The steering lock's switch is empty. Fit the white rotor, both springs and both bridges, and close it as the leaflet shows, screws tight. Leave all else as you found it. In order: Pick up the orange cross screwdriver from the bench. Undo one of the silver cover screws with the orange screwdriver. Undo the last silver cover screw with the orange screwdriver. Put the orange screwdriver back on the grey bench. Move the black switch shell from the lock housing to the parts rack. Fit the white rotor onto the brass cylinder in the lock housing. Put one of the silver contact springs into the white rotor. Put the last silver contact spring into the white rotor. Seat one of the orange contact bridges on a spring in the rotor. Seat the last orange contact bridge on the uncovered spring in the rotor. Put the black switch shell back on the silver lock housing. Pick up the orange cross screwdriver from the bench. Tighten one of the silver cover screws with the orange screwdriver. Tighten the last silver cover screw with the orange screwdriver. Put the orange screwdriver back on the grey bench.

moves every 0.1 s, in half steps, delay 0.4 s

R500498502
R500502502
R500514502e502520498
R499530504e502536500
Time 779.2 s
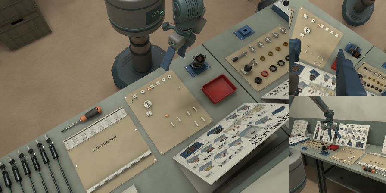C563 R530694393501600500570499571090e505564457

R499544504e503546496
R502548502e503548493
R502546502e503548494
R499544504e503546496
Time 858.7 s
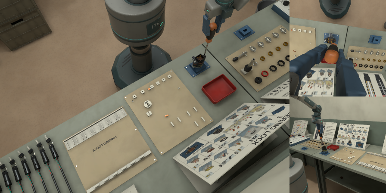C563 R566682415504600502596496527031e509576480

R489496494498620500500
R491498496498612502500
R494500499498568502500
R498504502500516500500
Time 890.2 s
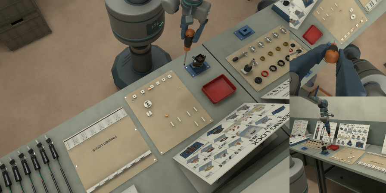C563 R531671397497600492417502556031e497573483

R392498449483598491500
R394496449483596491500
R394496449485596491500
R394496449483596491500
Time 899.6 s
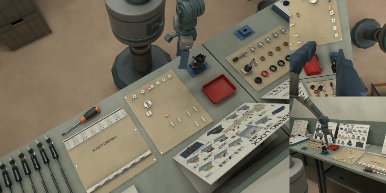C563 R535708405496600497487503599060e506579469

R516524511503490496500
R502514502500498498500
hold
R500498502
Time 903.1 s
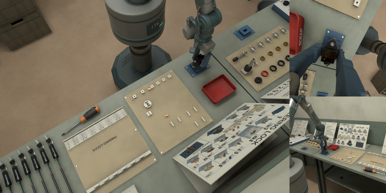C563 R554729414498600503445497583043e521590460

R500484502
R500488502
R500492502
R501496504
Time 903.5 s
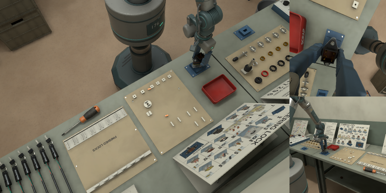C563 R554726414498600502445497583043e520588461

R503496505
R503496505
hold
hold
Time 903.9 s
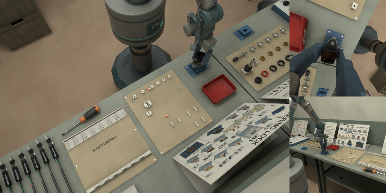C563 R554724414498600503445497583043e519587462

hold
hold
hold
R498500502
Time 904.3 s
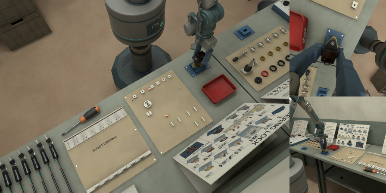C563 R555724414498600503444497583043e519587463

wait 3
R494490491
R486484475498502500500
R473486450
R461494427
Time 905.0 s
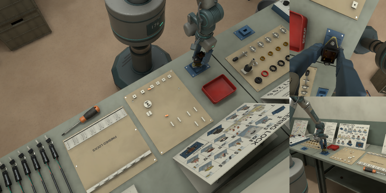C563 R555724414498600503445497583043e519587462

R452500411500502500500
R447502402
R447504402500502502500
R449510405
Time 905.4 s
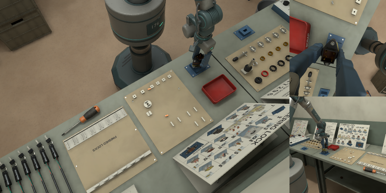C563 R552722408499600502445498584043e517587461

R457530418498502502500
R467550439498502500500
R479556461498502500500
R488552477
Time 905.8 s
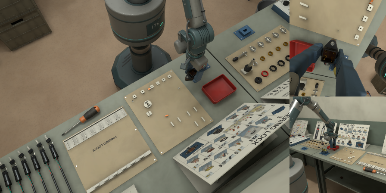C563 R541723388499600503446497584043e513594449

R496540491
R498526500
R500510502
hold
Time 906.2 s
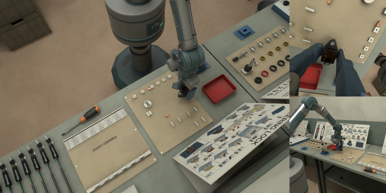C563 R534733373499600504447496585043e511604437

R499498504
hold
hold
hold
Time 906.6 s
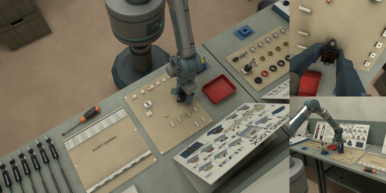C563 R533739371499600503448497585043e511608434

R502496502
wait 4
R500500502
R500504502
R502506502
R501506504
R499496504
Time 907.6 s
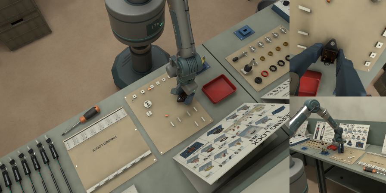C563 R533740372499600503448497585043e511608434

hold
hold
hold
hold
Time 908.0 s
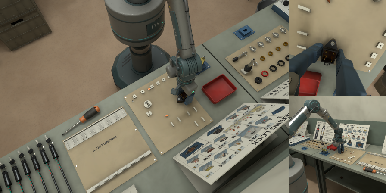C563 R533740371499600503448497585043e512609434

hold
R502498502500500500514
R502498502498500500511
hold
R500496502500500500500
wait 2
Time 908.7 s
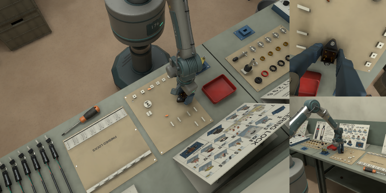C563 R533740372499600503448497585043e512609434

R499498504
R497496506
R497494507
hold
hold
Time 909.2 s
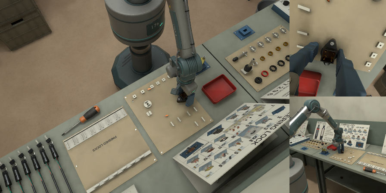C563 R533740372499600503448497585054e512609434

hold
R500476502
R498454502500504500500
R484434501500524500500
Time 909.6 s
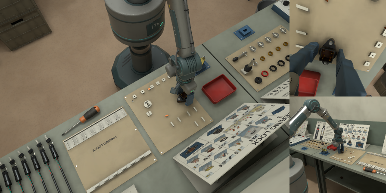C563 R533740372499600503448497585054e511608434

R468432496500546500500
R445450489502570498500
R428476484502588498500
R418492480502598498500
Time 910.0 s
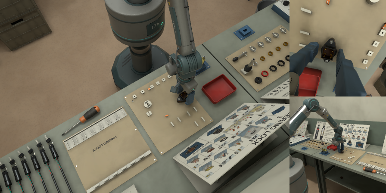C563 R533735372499600503448497586054e510605436

R416496482504598499500
R419502485504592499500
R428508484504586501500
R445518488504574501500
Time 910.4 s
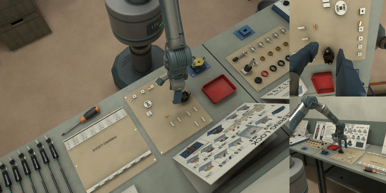C563 R522726370501600504495496600054e503601438

R463528493502558500500
R480530498500534500500
R491524502500512500500
R497512504
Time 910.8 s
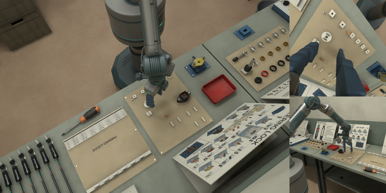C563 R505726365506600505561492579054e493602435

R500502502
hold
hold
R502496502500500500496
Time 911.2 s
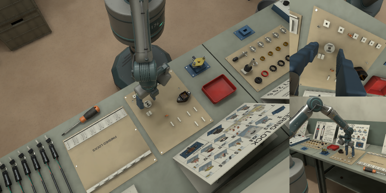C563 R499733364507600505581491559054e490606432

hold
hold
hold
hold
hold
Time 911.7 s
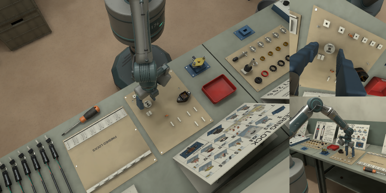C563 R499733363507600505580491559052e490606431

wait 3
R496512499500502500494
R495526495
R497530495
R498520498
R498510502
hold
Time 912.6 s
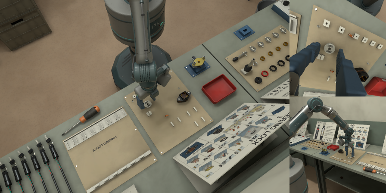C563 R499734363507600505581491558050e490607431

hold
hold
R502498502
R500502502
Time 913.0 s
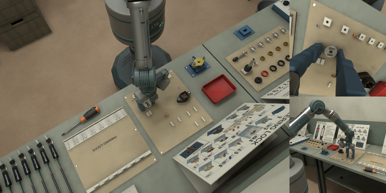C563 R498740362507600506581491558044e489610428

R500506502
R498506502
R500504502
R501496504
hold
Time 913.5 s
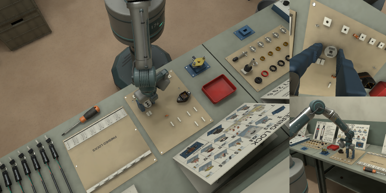C563 R498740362507600505581491558044e489611428

hold
hold
hold
hold
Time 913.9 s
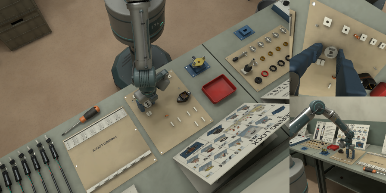C563 R498741362507600505581491558044e489611428

R500498502498500500486
hold
hold
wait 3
R500496502500500500494
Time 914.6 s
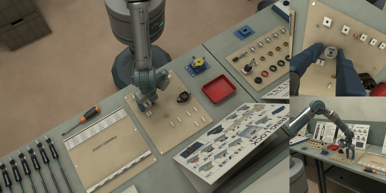C563 R498741362507600505581491558044e489611428

hold
hold
hold
R503478507
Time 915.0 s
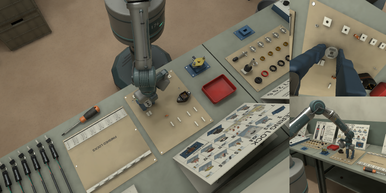C563 R498741362507600505581491558035e489611428

R507462516500494500500
R526460544500474502500
R545472572500452502500
R560478591500440502500
R563478598502438500500
